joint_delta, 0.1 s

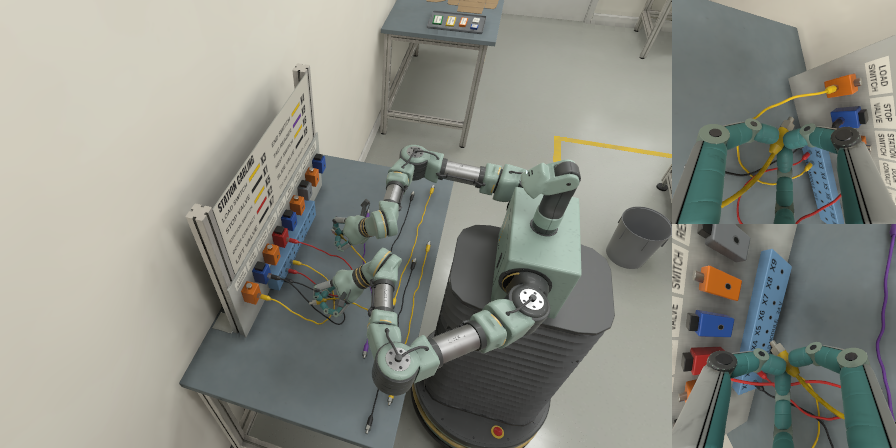R joints 93 6 -91 97 96 -131 -27, 597 -2 159, 68 -24 -69, -65 24 -72, 8, tips 0 -7 129, 15 6 134, -13 6 133. L joints 97 48 -93 126 85 -116 -45, 567 265 179, 71 25 -65, 61 24 76, 10, tips 0 8 131, 14 -7 133, -13 -7 132. Torso joints 281. Base. Camera 265 911 1299, 23 -62 -75, -95 -31 -3

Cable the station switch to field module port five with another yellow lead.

R417538558486308636254492t500501500i488496493m510496493 L477462545460437599347490t500499500i488503492m511502493 B500500500
